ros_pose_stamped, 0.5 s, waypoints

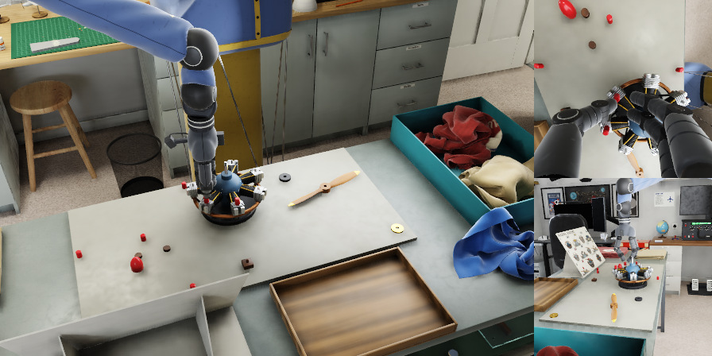R 736 -286 139, -3 -1 -100, -98 22 3, 18, tips 0 -21 177, 15 21 179, -15 18 178. Base. Camera 1808 -509 1014, -74 26 -62, 35 94 -1
pose: {position: {x: 0.7362, y: -0.2858, z: 0.1390}, orientation: {x: 0.626, y: -0.780, z: -0.005, w: 0.014}}
gripper: {position: 0.0180}
thumb: {thumb_x: 0.0000, thumb_y: -0.0213, thumb_z: 0.1772}
index: {index_x: 0.0152, index_y: 0.0207, index_z: 0.1785}
middle: {middle_x: -0.0152, middle_y: 0.0178, middle_z: 0.1775}
base: {forward: 0.0000, left: 0.0000, turn_left: 0.000}

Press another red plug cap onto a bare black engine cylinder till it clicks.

pose: {position: {x: 0.7264, y: -0.2858, z: 0.1321}, orientation: {x: 0.626, y: -0.780, z: -0.006, w: 0.016}}
gripper: {position: 0.0179}
thumb: {thumb_x: 0.0000, thumb_y: -0.0212, thumb_z: 0.1771}
index: {index_x: 0.0152, index_y: 0.0192, index_z: 0.1784}
middle: {middle_x: -0.0152, middle_y: 0.0191, middle_z: 0.1779}
